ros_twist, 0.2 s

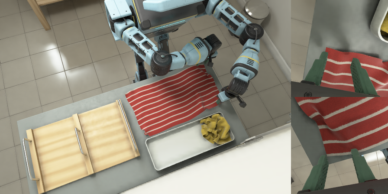R 344 163 41, 0 0 -100, -9 -100 0, 42. L 604 169 39, -1 0 -100, 5 -100 0, 42. Base. Camera 828 -433 1205, -32 16 -94, 35 93 4

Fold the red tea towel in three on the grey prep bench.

right_twist: {linear: {x: -0.005, y: 0.000, z: -0.071}, angular: {x: 0.00, y: 0.00, z: 0.00}}
right_gripper: {position: 0.042}
left_twist: {linear: {x: -0.002, y: 0.000, z: -0.063}, angular: {x: 0.00, y: 0.00, z: 0.00}}
left_gripper: {position: 0.052}
cmd_vel: {linear: {x: 0.000, y: 0.000}, angular: {z: 0.00}}
